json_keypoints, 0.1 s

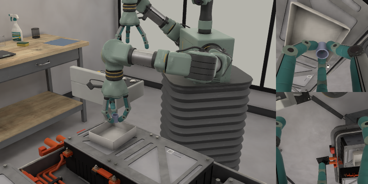R 383 9 357, 0 0 -100, 0 100 0, 142, tips 0 -82 147, 71 41 147, -71 41 147. L 490 402 188, 0 0 -100, 15 -99 0, 19, tips 0 18 146, 15 -9 146, -14 -8 146. Camera 566 1371 681, -15 -91 -38, -99 16 0
{"right": {"points": [383.2, 9.5, 476.9, 382.9, -71.8, 357.1, 382.8, 90.3, 356.8], "thumb": [0.0, -81.8, 146.7], "index": [70.7, 40.8, 146.7], "middle": [-70.7, 40.8, 146.7]}, "left": {"points": [489.7, 401.9, 307.8, 492.9, 382.8, 187.8, 487.3, 421.1, 187.8], "thumb": [0.0, 18.1, 146.3], "index": [15.5, -8.6, 146.0], "middle": [-14.0, -8.2, 146.1]}}

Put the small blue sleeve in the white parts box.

{"right": {"points": [383.2, 9.3, 476.8, 383.0, -71.8, 356.9, 382.9, 90.3, 356.8]}, "left": {"points": [492.6, 398.9, 293.1, 494.5, 387.2, 173.1, 491.1, 410.7, 173.1], "thumb": [0.0, 9.9, 142.6], "index": [5.3, -2.2, 140.4], "middle": [-4.0, -1.2, 141.1]}}
